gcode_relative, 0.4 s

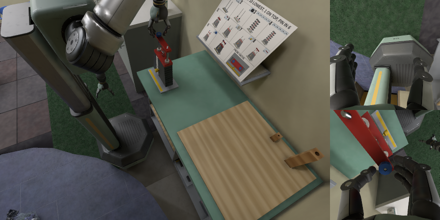R 432 91 1154, -2 0 -100, -89 46 2, 40, tips 0 -30 145, 23 27 147, 0 28 146, -23 28 147. L -21 365 470, -17 -12 -98, 96 -25 -13, 126, tips 0 76 145, 23 -74 147, 0 -74 147, -23 -74 147. Base. Camera 103 -677 1701, 23 46 -86, 91 -42 2

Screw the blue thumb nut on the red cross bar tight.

T1 G91 G1 X-0.6 Y-0.7 Z-1.2 A0.2 B-0.3 C36.9 S35.9
T1 M100 (thumb) 0.0 2.7 0.0
T1 M100 (index) 0.0 -4.4 -1.1
T1 M100 (middle) 0.0 -2.8 -0.7
T1 M100 (ring) 0.0 -3.4 -0.1
